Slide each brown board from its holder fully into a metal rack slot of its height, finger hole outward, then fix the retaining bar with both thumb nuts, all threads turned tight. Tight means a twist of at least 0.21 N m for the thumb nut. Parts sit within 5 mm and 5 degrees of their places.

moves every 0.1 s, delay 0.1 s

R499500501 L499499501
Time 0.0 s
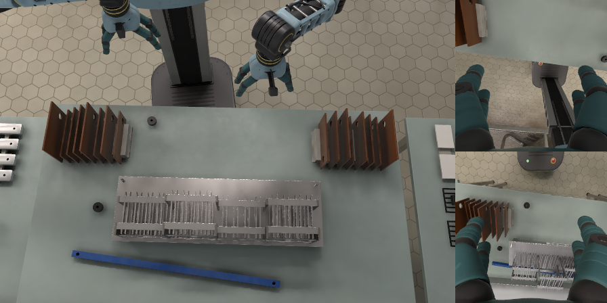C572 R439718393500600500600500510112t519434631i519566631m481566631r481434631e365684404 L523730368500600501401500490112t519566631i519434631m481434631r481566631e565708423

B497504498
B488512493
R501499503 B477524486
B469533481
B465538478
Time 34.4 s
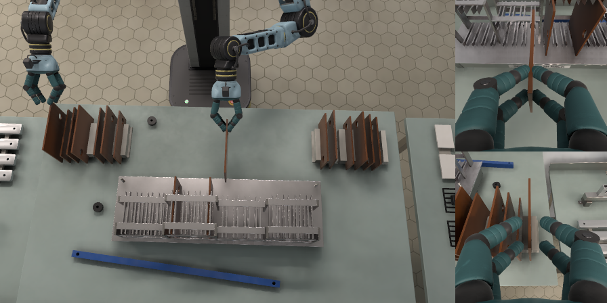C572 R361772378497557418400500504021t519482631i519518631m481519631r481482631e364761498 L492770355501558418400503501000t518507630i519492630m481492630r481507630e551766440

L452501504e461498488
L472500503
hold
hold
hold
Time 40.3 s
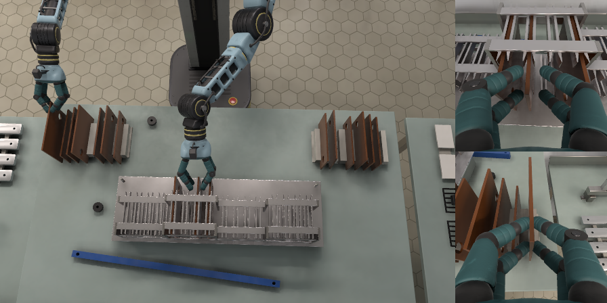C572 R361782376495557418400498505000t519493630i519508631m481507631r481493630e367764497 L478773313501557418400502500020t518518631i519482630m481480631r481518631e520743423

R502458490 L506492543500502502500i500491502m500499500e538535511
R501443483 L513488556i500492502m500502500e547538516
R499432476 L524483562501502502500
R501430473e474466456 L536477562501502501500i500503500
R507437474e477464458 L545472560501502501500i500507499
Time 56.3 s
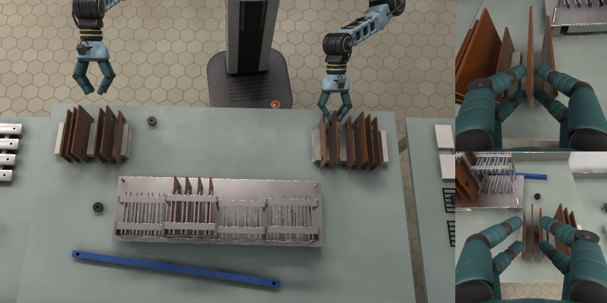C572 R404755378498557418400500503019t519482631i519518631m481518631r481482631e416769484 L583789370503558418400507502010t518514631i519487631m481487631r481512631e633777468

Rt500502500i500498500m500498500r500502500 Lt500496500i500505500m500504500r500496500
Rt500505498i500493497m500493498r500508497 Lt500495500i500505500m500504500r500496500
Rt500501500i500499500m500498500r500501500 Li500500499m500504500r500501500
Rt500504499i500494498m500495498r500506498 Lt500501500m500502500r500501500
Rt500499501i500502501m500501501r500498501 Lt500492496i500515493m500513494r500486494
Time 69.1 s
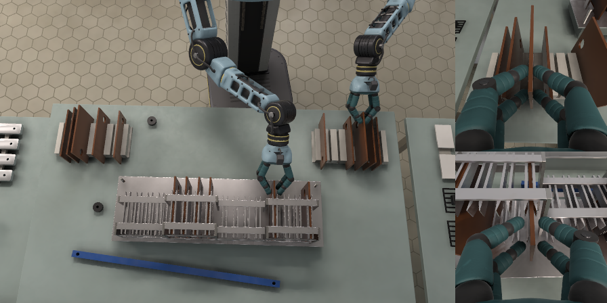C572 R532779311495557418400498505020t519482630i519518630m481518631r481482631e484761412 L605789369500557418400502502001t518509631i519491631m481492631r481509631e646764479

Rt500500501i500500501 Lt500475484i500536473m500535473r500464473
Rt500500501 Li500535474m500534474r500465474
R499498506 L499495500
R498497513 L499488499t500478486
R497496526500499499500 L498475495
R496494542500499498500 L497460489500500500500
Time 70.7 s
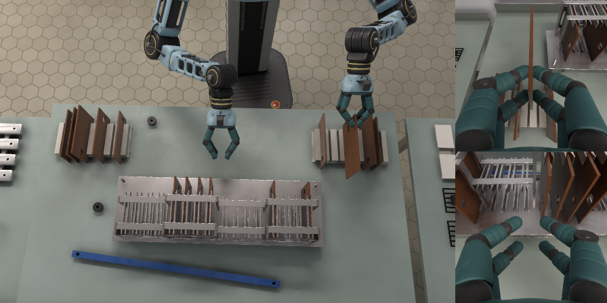C572 R487775338498557418400501503021t519482631i519519631m481518631r481481631e437777434 L581759353500558419400502502000t518507630i519492630m481493630r481507630e628766442

R411497519e440478548 L425528503
R411496518 L434537502
R411493518 L447538502
R412493520 L463532502
R413494523 L478522502
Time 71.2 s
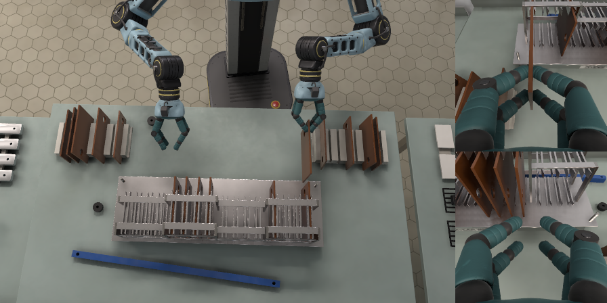C572 R450774344498557418400501503021t519482631i519519631m481518631r481481631e415767455 L554771353500558418400502501000t518507630i519492630m481493630r481507630e611773436

R414496527
R415497533 L497505502
R415499538
R417502543
R420506546
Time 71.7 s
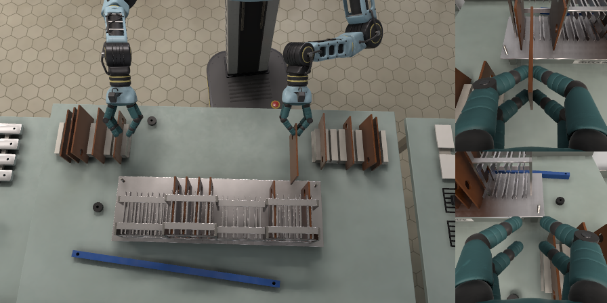C572 R415773356499557418400501502021t519482631i519519631m481518631r481481631e413766476 L549776353500558418400502502000t518507630i519492630m481493630r481507630e610774436

R425507548 L501499501
R429505547
R440503542
R455502532
R472502521
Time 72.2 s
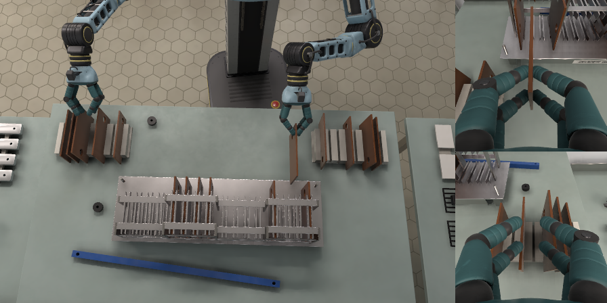C572 R386775373498557418400501502021t519482631i519519631m481518631r481481631e416769486 L549776353500558418400502502000t518507630i519492630m481493630r481507630e610774436

hold
hold
R499500503
hold
hold
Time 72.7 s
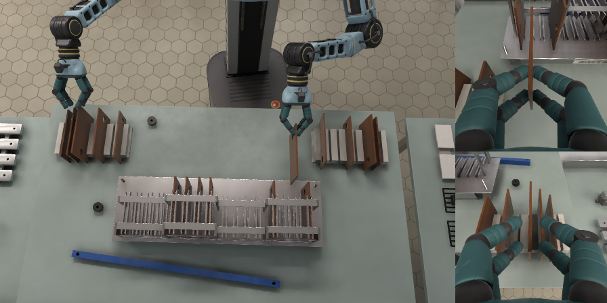C572 R381776377498557418400500503021t519482631i519519631m481518631r481481631e417769486 L549776353500558418400502502000t518507630i519492630m481493630r481507630e610774436

hold
hold
L502499501
hold
L503499501
Le503497499
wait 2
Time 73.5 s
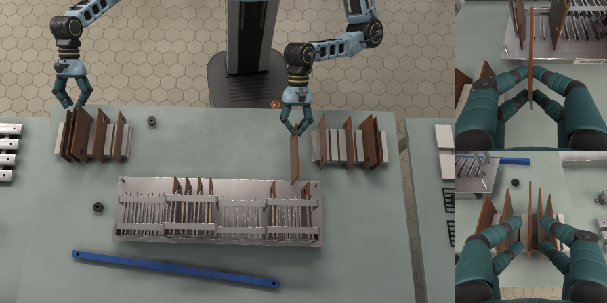C572 R381776377498557418400500503021t519482631i519519631m481518631r481481631e417769486 L550776353500558418400502502000t518507630i519492630m481493630r481507630e610773436

hold
R502507501500501499500t500504500i500495500m500496501r500504501 L499503494
R503516500e502502502 L498507486
R504524500500501498500m500496500r500504500 L498509477
R504527500500501498500t500503499i500495498m500496498r500504498 L499507471
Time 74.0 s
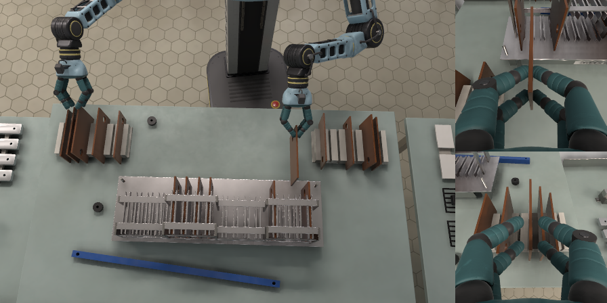C572 R381779377498557418400501504014t519485631i519515631m481515631r481484631e418770487 L549777351500558418400502502000t518507630i519492630m481493630r481507630e609773435

R503526500t500501500i500499500m500499500r500502500 L499504468
R501522500 L500503469t501479488m500534474
R500514500 L500501470e489489487
Ri500501500 L501500469
L500500463
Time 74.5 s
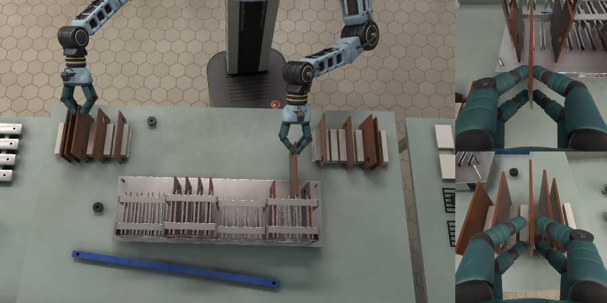C572 R382788376498557418400503505011t519486631i519513631m481513631r481486631e420772487 L549779338500557418400502501000t519507629i519492630m481493630r481507630e604770430

L500501457
L499501452
L499501451
Rm500502500 L500501457
L501501466
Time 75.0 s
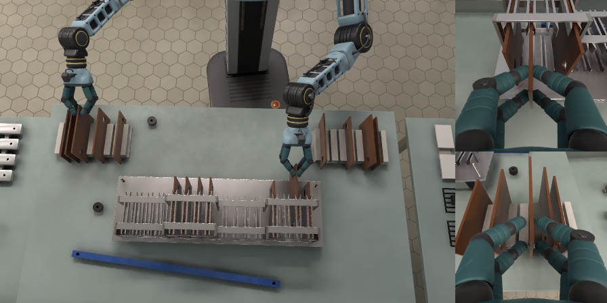C572 R382788376498558418400503505011t519486631i519514631m481513631r481486631e420772487 L548779319500558418400502502000t519507629i519492630m481493630r481507630e594762423

L502501475
L501501482
L501501489
hold
Rm500503501
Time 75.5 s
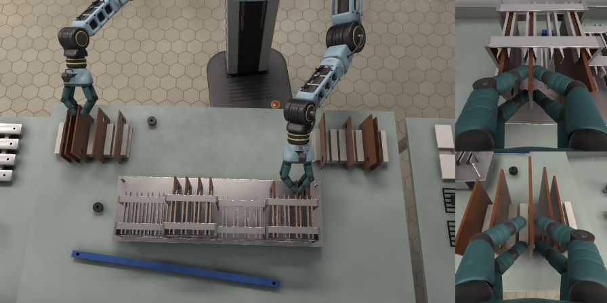C572 R382788376498558418400503505011t519486631i519514631m481513630r481486631e420772487 L548779310500557418400502502000t519507629i519492630m481493630r481507630e588757420

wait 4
Rm500503501
R501500499
hold
hold
hold
R500499500e503505496
Re510515488
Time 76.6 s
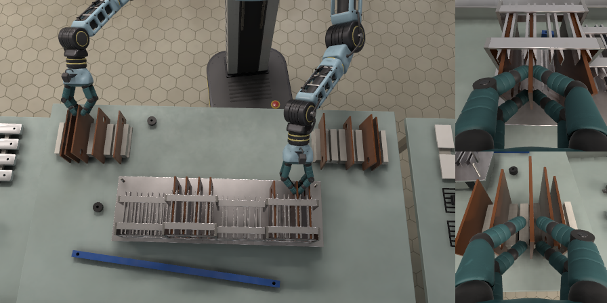C572 R382788376498558418400503505011t519486631i519514631m481514631r481486631e420772487 L548779310500557418400502502000t519507630i519492630m481493630r481507630e588757420

Rm500503502e518524480
Re523529473
Re526529469
Rm500504501e523523471
hold
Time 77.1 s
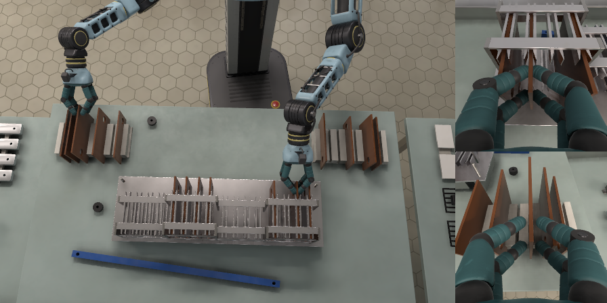C572 R382788376498557418400503505011t519486631i519514631m481513632r481486631e428783478 L548779310500557418400502502000t519507630i519492630m481493630r481507630e588757420

hold
hold
hold
Rt500501500i500499500m500501501r500502500 Lt499480489i501534475m501533475r501467476
Rt500505500i500495500m500495500r500505500 L501501499501500500500t500490495i500518490m500518490r500482490
Rr500505500 Lt501500500i500499500m500499500r500501500
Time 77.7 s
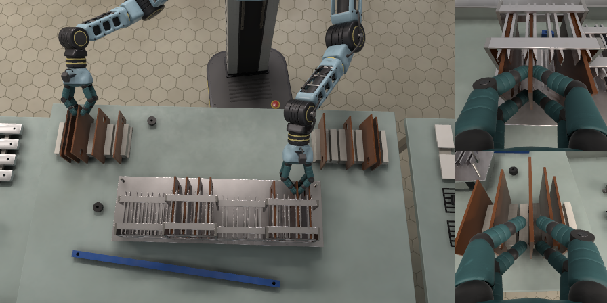C572 R382788376498558418400503505010t519487631i519513631m481513631r481487631e430784475 L548779310500557418400502502000t519507630i519492630m481493630r481507630e588757420

Rt500505500i500495500m500494500r500505500 Lt500502500i500498500m500498500r500502500
Rt500505500i500495500m500494500r500506500 L502501499t500504500i500496500m500496500r500504500
Rt500505497i500492496m500491496r500509496 Lt500511500i500490500m500489500r500511500
Rt500515492i500477487m500477486r500523487 L502501500500500500500t500512500i500487500m500487500r500512500
Rt500523485i500466475m500465474r500534475 Lt500508501i500486501m500491501r500508501
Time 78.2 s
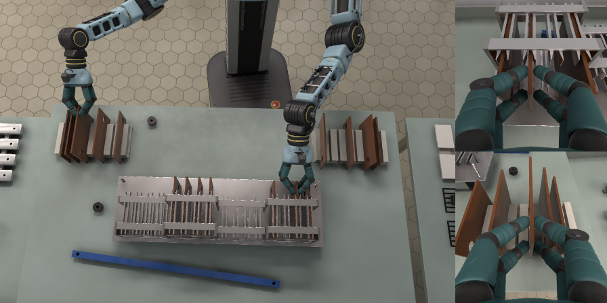C572 R381788376498558418400503505001t519492631i519509631m481508632r481492632e430784475 L548779310500558418400502502011t519515630i519488630m481485630r481515630e588756420

Rt500524485i500464473m500464472r500536472 Lt500504501i500486501
R503496501500500502500 L505501505t500505502i500486502m500496501
R505492501500501505500 L505501512t500506502i500486502m500496501e513506503
R506480499501501506500 L506499528500500502500t500506502i500487503m500496501
R505465496 L507496548t500502501i500487503m500499501
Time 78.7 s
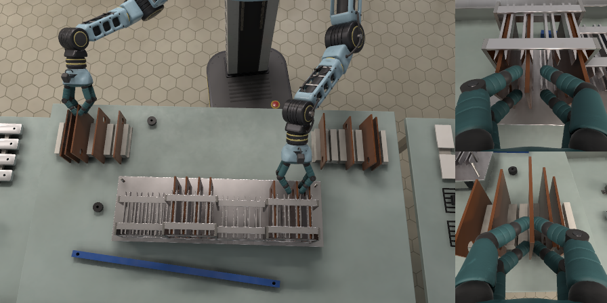C572 R382788376496558418400501505000t519493630i519508630m481507631r481493631e430784476 L547778312500557418400503502025t519521631i519480629m481479631r481521631e591758421

R503447489500500502500 L512489562501505503500t500499500m500501500
R501432482 L516479567500511503500i500494502e554522527
R506430479499497500500 L523470564501521502500i500505500
R517437479499493500500 L531462558501532500500i500509499
R538453482499487500500 L540456553501540500500
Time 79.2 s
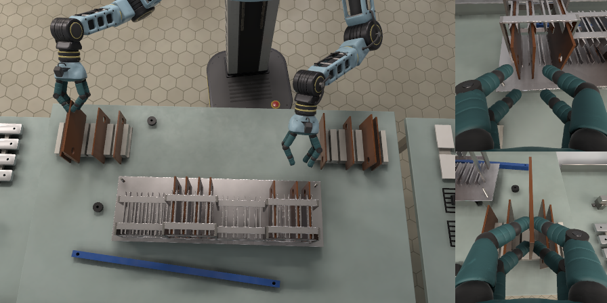C572 R383765370496558419400498503000t519493630i519508630m481507631r481493631e420775467 L553771335487557419401500516032t519521631i519473632m481479631r481521631e614766432

R559471487499480500500 L547451552501544500500
R575485492500474500500 L549448552500545500500
R584495496500470500500 L547447552500546500500
R587498497500468499500 L539451549500546501500
R589499497500467499500 L529458544500545501500
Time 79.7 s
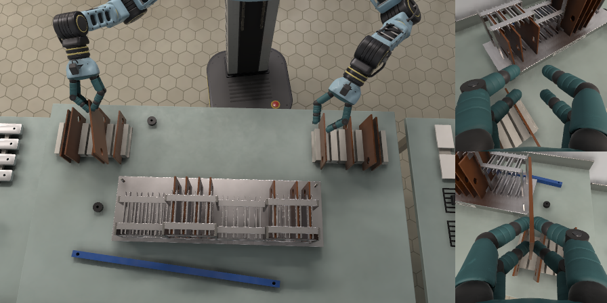C572 R410756365520559422404497474000t519493630i519508630m481507631r481493631e418773463 L570753356445559441427500569026t519521631i519479631m481479631r481520631e638756446

R591499495500466499500e499496486 L514472533500544502500
R594499494500466499500 L497489521500544502500
R594500493500466498500 L486502511500539501500
R590501491500467498500 L482508504500530501500
R589501491500467498500 L485507502500519500500
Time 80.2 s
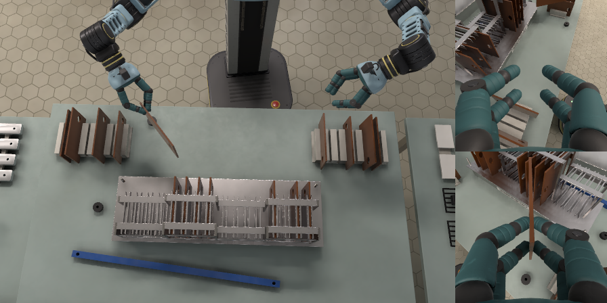C572 R448756362553559439425498434000t519493630i519508630m481507631r481493631e418770454 L571746367421558481477500597026t519521631i519479631m481479631r481520631e634753439

R591500492500467498500 L492504501500510500500
R593500494499467498500e523495448 L497501502
R592501495499467498500e533499445
R592500494499467498500
R594499493500467498500
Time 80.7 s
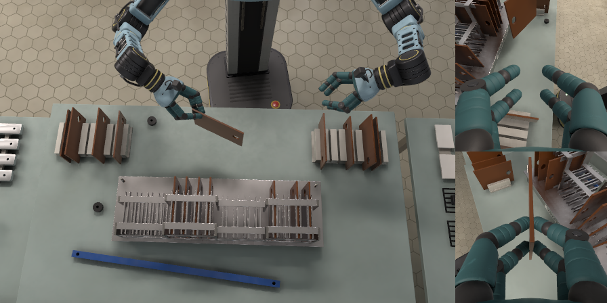C572 R485757359575559470462500407000t519493630i519508630m481507631r481493631e427768434 L568747367419558492489500599026t519521631i519479631m481479631r481520631e631753436

R592498493500468499500
R586498494499470499500
R572499496499475499500t499522486m500464472
R555499498499481499500
R535499500499488499500
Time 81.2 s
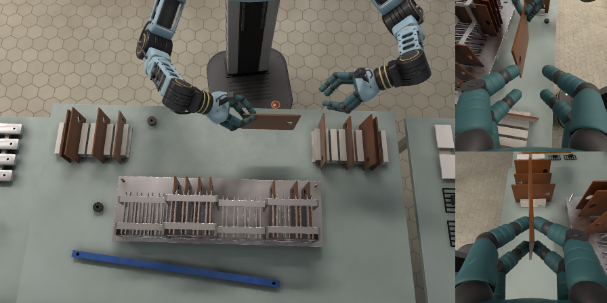C572 R518757356581559503503501400000t519493630i519508630m481507631r481493631e448763415 L569748367419558492489500599026t519521631i519479631m481479631r481520631e632753436

hold
R507499501
R502499501
hold
hold
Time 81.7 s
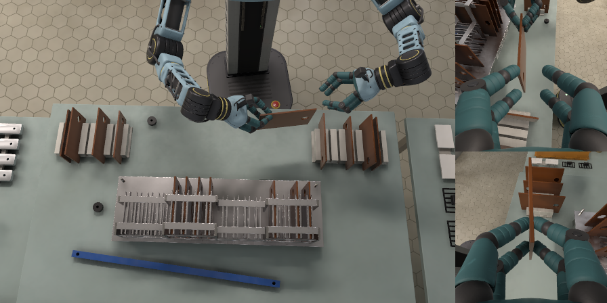C572 R525757356581558509510501401000t518493630i519508630m481507631r481493631e452762413 L569748367419558492489500599026t519521631i519479631m481479631r481520631e632753436

hold
hold
R499499502
L498499501
R499499502
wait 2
Rt500522487 L499500501
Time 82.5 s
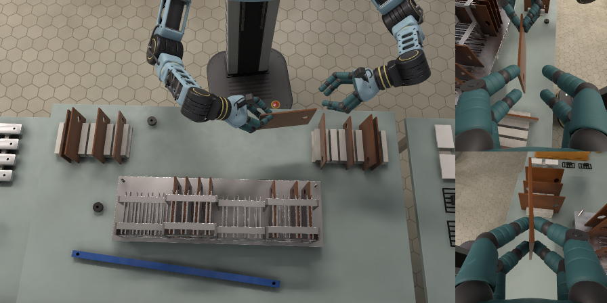C572 R525757356581558509510501401000t518493630i519508630m481507631r481493631e451762413 L568747367419558492489500599026t519521631i519479631m481479631r481520631e631753436

L497504499500499501500
L494509495
L489516490500498501500
L484520486501498502500
L481520487
L480518491500498501500
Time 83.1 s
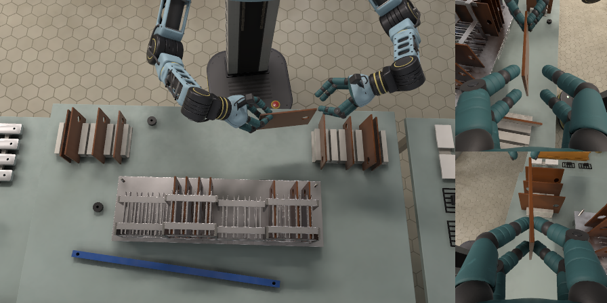C572 R525757356581558509510501401000t519493630i519508630m481507631r481493631e451762413 L565753363418556491488498599026t519521631i519479631m481479631r481520631e628756435

L482514496
R499499502500500499500 L485511499
L490507501
R500499502 L495503501500500500500
hold
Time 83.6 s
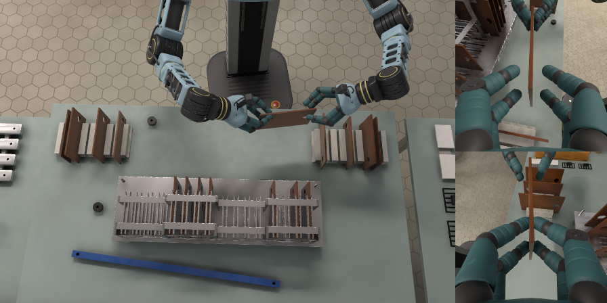C572 R525757356581558509510501401000t519493630i519508630m481507631r481493631e451762413 L558758361418556489486498599026t519521631i519479631m481479631r481520631e626758434

hold
hold
Lt500494500i500506500m500506500r500494500
hold
Lt500494500r500494500
Lt500494500i500506500m500506500r500494500
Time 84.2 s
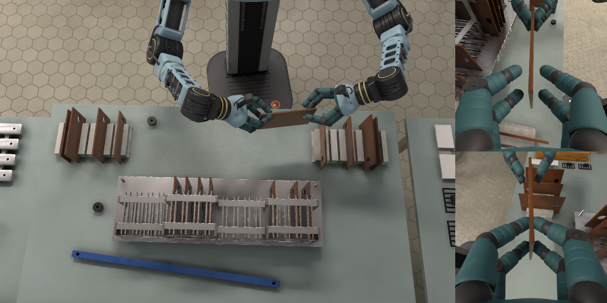C572 R525757357581558509510501401000t519493630i519508630m481507631r481493631e451762413 L558758361418556490486498599016t519516631i519483631m481484631r481516631e626758434

Lt500494500i500506500m500506500r500494500
Lt500494500i500506500m500506500r500494500
Rt500521488m500464471r500536472 Lt500494500i500506500m500506500r500494500
Lt500494500i500506500m500506500r500494500
Lt500498499i500502499m500503499r500498499
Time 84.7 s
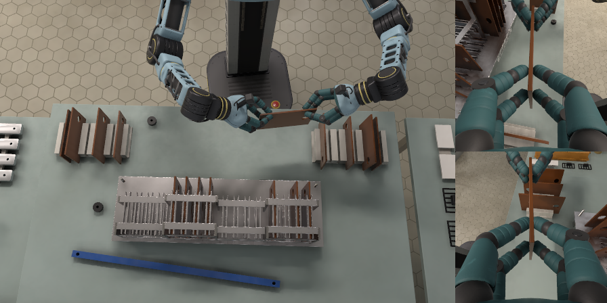C572 R525757356581558509510501401000t519493630i519508630m481507631r481493631e451762413 L558758361418556490486498599002t519508632i519490632m481490632r481509632e626758434

Lt500489494i500517491m500517491r500484491
Lt500480487i500530480m500531480r500470480
Lt500474482i500537472m500537471r500463471
Lt500475484r500464473
Lm500536472r500465473
hold
R499499501500500500500t500511495i500480489m500479488r500521488
Rt500501500i500501500m500499500r500499500
Rt500498500i500502500m500502500r500498500
Rt500496500i500504500m500504500r500496500
